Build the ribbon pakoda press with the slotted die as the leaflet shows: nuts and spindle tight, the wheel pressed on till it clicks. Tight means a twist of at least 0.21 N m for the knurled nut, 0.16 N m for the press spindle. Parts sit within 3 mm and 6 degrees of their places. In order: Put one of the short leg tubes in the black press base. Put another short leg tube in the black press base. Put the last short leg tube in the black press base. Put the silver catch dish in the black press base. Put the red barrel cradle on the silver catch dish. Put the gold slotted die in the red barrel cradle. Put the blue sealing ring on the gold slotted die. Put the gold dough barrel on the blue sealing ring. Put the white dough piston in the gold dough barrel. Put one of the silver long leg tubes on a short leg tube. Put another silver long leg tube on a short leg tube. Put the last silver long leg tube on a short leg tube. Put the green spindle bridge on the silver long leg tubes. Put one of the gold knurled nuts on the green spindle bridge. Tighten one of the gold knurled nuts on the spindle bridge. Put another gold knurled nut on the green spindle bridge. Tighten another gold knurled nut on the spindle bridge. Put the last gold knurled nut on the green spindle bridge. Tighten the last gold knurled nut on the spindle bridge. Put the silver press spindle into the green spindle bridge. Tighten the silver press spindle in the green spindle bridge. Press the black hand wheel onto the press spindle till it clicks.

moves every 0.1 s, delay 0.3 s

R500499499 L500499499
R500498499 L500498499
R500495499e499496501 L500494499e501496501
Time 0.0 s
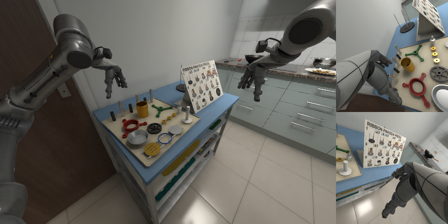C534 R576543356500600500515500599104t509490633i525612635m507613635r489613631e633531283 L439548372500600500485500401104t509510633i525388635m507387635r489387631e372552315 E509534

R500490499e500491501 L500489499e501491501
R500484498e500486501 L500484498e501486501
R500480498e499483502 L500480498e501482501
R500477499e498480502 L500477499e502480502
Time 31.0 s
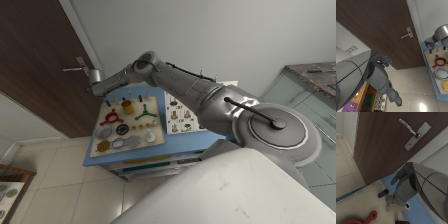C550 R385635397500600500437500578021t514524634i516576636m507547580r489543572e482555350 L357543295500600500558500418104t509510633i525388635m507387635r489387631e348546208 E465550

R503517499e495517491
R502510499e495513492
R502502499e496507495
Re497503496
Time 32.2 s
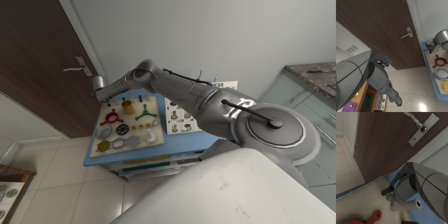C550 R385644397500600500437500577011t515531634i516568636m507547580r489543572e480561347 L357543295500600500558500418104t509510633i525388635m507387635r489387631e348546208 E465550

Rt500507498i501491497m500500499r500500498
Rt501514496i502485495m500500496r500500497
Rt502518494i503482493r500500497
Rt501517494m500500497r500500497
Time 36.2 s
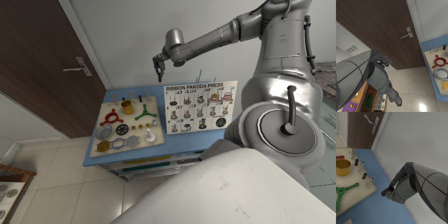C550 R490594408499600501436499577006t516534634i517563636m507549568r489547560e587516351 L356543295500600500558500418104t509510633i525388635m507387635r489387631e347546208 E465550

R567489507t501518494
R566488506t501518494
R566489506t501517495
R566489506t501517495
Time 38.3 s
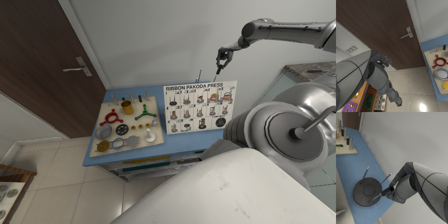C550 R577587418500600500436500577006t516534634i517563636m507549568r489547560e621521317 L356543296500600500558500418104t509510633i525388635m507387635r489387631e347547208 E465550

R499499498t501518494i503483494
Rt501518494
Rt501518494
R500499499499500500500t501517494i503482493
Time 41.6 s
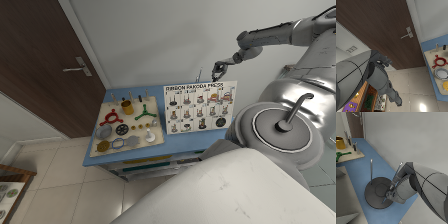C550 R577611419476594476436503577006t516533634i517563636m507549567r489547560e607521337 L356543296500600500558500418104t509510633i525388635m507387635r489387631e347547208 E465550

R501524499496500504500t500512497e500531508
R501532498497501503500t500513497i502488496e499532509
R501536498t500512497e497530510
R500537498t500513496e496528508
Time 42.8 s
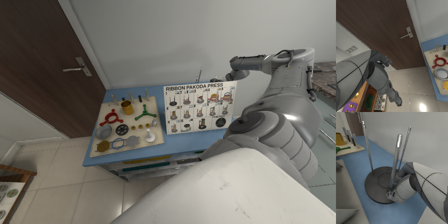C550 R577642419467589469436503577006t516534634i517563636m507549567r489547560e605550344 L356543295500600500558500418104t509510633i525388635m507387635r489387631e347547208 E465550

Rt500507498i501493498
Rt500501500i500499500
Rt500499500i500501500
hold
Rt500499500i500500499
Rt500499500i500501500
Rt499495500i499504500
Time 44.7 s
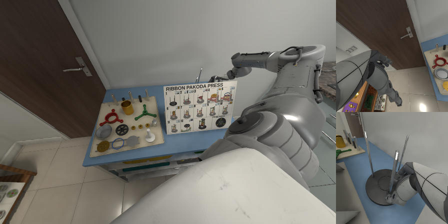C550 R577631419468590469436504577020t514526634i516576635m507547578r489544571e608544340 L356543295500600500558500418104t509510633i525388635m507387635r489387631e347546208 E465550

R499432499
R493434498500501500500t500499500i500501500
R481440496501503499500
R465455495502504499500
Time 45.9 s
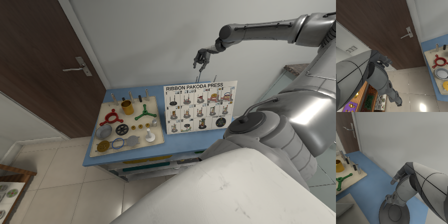C550 R536591415472594480452504588021t514525634i516577635m507547580r489544571e612522332 L356543296500600500558500418104t509510633i525388635m507387635r489387631e347546208 E465550

R433518492504511496500e469550538
R433517492504512495500e460550540
R434517492503512494500
R434517492502511494500
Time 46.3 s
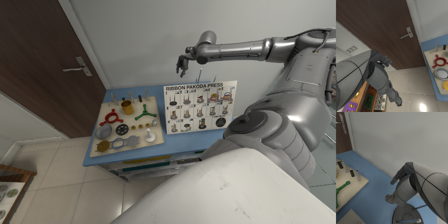C550 R508599412476596489467503594021t514525634i516577635m507547580r489544571e603540345 L356543296500600500558500418104t509510633i525388635m507387635r489387631e347546208 E465550

R434517492502511494500
R433518492502511494500
R434518492502511493500
R434518492502510493500e417523515
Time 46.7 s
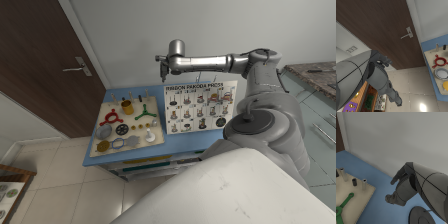C550 R480605410483598495483502599021t514525634i516577635m507547580r489544571e580559360 L356542296500600500558500418104t509510633i525388635m507387635r489387631e347546208 E465550

R434518492502510494500e416517508
R435518492501509494500e416514501
R435519492500508495500e416512494
R437520493501508495500e417508487
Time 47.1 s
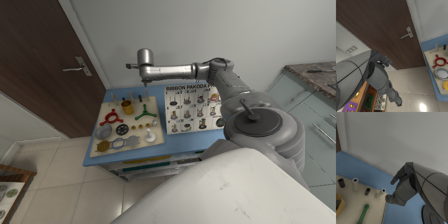C550 R452613407491600499499501600021t514525634i516577635m507547580r489544571e546569367 L356543295500600500558500418104t509510633i525388635m507387635r489387631e348546208 E465550

R440522493501507496500
R448525493501505497500
R461528494501504498500
R476527496501502498500
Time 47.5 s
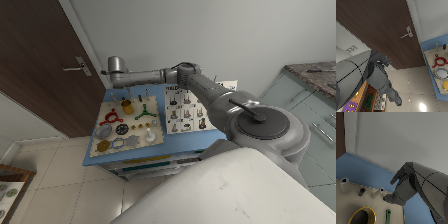C550 R425621405497600500511501599021t514525634i516577635m507547580r489544571e513572362 L357543295500600500558500418104t509510633i525388635m507387635r489387631e348546208 E465550

R491524498
R500517499
R503509499
hold
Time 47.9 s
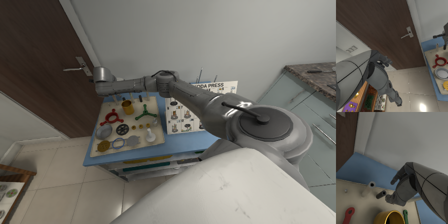C550 R413632404501600500514500599021t514525634i516577635m507547580r489544571e497576354 L357543295500600500558500418104t509510633i525388635m507387635r489387631e348546208 E465550

hold
hold
hold
hold
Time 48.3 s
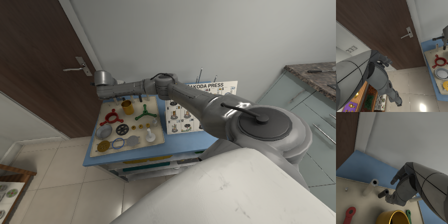C550 R413634403500600501514499599021t514525634i516577635m507547580r489544571e497578354 L357543295500600500558500418104t509510633i525388635m507387635r489387631e348546208 E465550

R504500500
R504500500
R503500500
R502499500
hold
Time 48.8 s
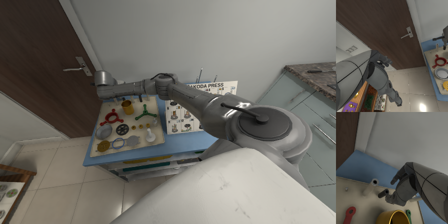C550 R414635404501600501514499599021t514525634i516577635m507547580r489544571e498578354 L357543295500600500558500418104t509510633i525388635m507387635r489387631e348546208 E465550

hold
Re497491502
Re496479506
Re495472507
Re495471505
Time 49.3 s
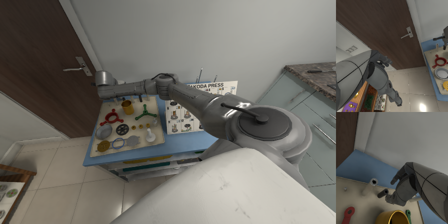C550 R414635404501600501514499599021t514525634i516577635m507547580r489544571e498576355 L357543295500600500558500418104t509510633i525388635m507387635r489387631e348546208 E465550

R501498499e492470503
R501498499e490469501
Re488470499
Re489474497
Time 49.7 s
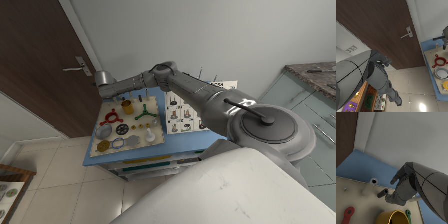C550 R414635403500600501514499599021t514525634i516577635m507547580r489544571e496564358 L357543295500600500558500418104t509510633i525388635m507387635r489387631e348546208 E465550

hold
hold
hold
R502508500499501501500
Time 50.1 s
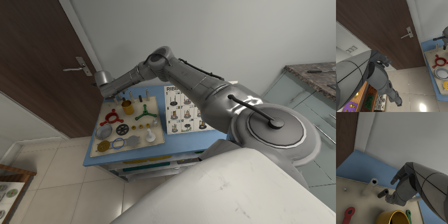C550 R414635404500600501514499599021t514525634i516577635m507547580r489544571e494553358 L357543295500600500558500418104t509510633i525388635m507387635r489387631e348546208 E465550

R502517500
R501521499
R501518499
R501511499
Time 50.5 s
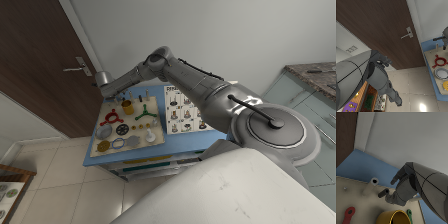C550 R414638404500600500515500599021t514525634i516577635m507547580r489544571e493556357 L357543295500600500558500418104t509510633i525388635m507387635r489387631e348546208 E465550

hold
R502499499
Rt500502500i500498500
Rt501505500i500495500
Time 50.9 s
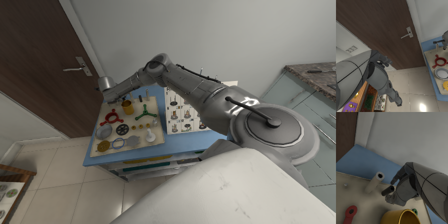C550 R414644404500600500515500599021t514525634i516577635m507547580r489544571e492560356 L357543295500600500558500418104t509510633i525388635m507387635r489387631e348546208 E465550

Rt501505500i500495500
Rt501505500i500495500
Rt501504500i500495500
Rt501504500i500495500
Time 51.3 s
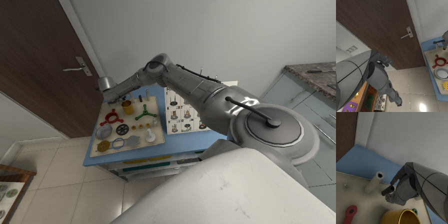C550 R414644404500600500515500599015t515529634i516573636m507547580r489544571e492560356 L357543295500600500558500418104t509510633i525388635m507387635r489387631e348546208 E465550

Rt500504500i500494500
Rt501504500i501494500
Rt501504500i501494500
Rt500502499i500496499
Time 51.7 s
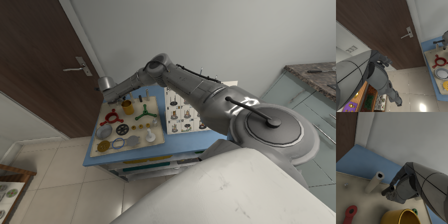C550 R414644404500600500515500599008t516533634i517568636m507547580r489544571e492560356 L357543295500600500558500418104t509510633i525388635m507387635r489387631e348546208 E465550

Rt501509497i501490496m500500498r500500498
Rt501515495i502485494m500500496r500500497
Rt502518494i503484494r500500497
Rt502518495m500500497r500500497
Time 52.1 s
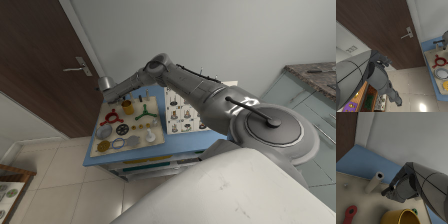C550 R414644404500600500515500599006t516534634i517565636m507547579r489544571e492560356 L357543295500600500558500418104t509510633i525388635m507387635r489387631e348546208 E465550

Rt502517495m500500497r500500497
Rt501517495m500500497r500500497
Rt501517494m500500497r500500497
Rt502517494m500500497r500501497
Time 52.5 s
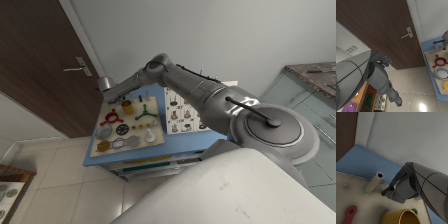C550 R414644404500600500515500599004t516535634i517564635m507547575r489544567e492560356 L357543295500600500558500418104t509510633i525388635m507387635r489387631e348546208 E465550

Rt502517494m500500497r500501497
Rt502516495m500500497r500501497
Rt502516495m500500497r500501498
Rt502516495m500501498
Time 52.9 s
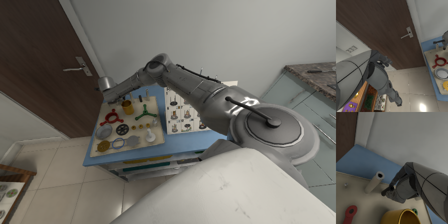C550 R414644404500600500515500599004t516535634i517564635m507547571r489545563e492560356 L357543295500600500558500418104t509510633i525388635m507387635r489387631e348546208 E465550

Rt502516495m500501498r500502499
Rt502516495
Rt502516495m500501499
R502493499t502517495
R502483499
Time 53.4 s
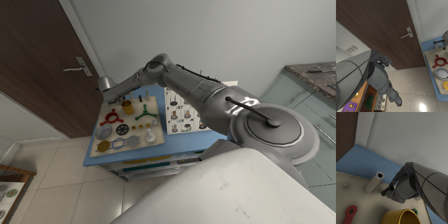C550 R414644404500600500515500599005t516535634i517564635m507548568r489547560e492560356 L357543295500600500558500418104t509510633i525388635m507387635r489387631e348546208 E465550

R502471500e500481503
R501460500
R506450501
R515443503500498500500e519464511 Le499501503
R530445508500496500500e533463515
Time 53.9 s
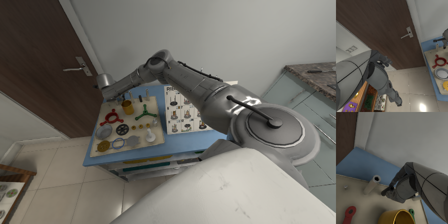C550 R414635404499600500515500599005t516535634i517564635m507549567r489547560e494552358 L357543295500600500558500418104t509510633i525388635m507387635r489387631e348546208 E465550

R544455512499495499500e547468516
R556467515499494499500e555474515
R561477516499493499500e559480512
R564483517499493500500e563484508
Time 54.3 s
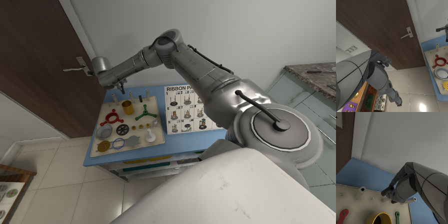C550 R422614406499600501511499599005t516535634i517564635m507549567r489547560e509537365 L357544295500600500558500418104t509510633i525388635m507387635r489387631e348547208 E465550

R565485517499493500500e562488504
R565485517499492500500e563488499
R564486517499491500500
R564486517500491499500
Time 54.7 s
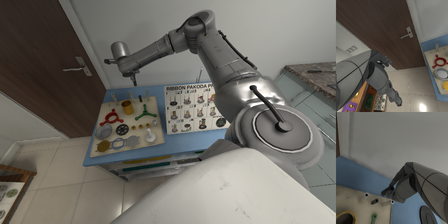C550 R447604413499600501501499600005t516535634i517564635m507549567r489547560e537528368 L357543295500600500558500418104t509510633i525388635m507387635r489387631e348547208 E465550

R564486517500491499500
R563486517499491500500e553491483
R563486516499491500500e548490481
R563485516500492500500e544491479
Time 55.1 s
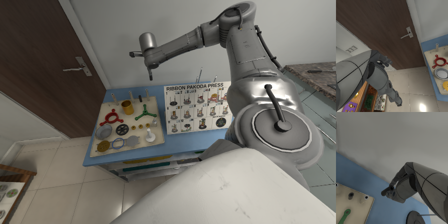C550 R474598420500600501488499599005t516535634i517564635m507549567r489547560e563524364 L356543295500600500558500418104t509510633i525388635m507387635r489387631e347547208 E465550

R563486516500492500500
R563486516500492500500
R563485516500492500500
R563485517500493500500
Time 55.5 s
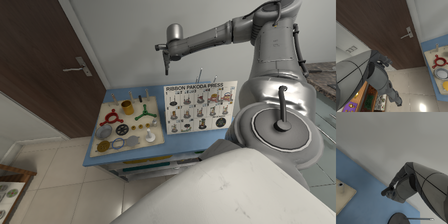C550 R501592428500600500475500597005t516535634i517564635m507549567r489547560e584520355 L356543295500600500558500418104t509510633i525388635m507387635r489387631e347547208 E465550

R562485516500494500500
R561486516500494500500
R559487515500495499500
R554491513500496499500
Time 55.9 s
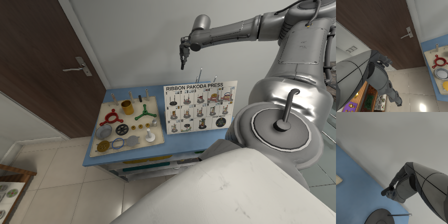C550 R528586436500600500464500593005t516535634i517564635m507549567r489547560e597519345 L356543295500600500558500418104t509510633i525388635m507387635r489387631e347547208 E465550

R545497511500497499500
R531503508501498499500
R515510503e497500503
R504511499
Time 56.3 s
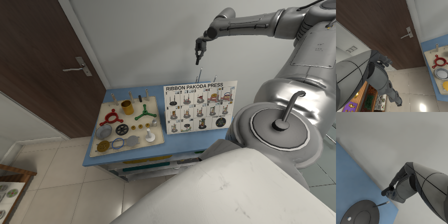C550 R552583442500600500458500591005t516535634i517564635m507549567r489547560e602519341 L356543296500600500558500418104t509510633i525388635m507387635r489387631e347547208 E465550

R499504498500500500500
hold
hold
hold
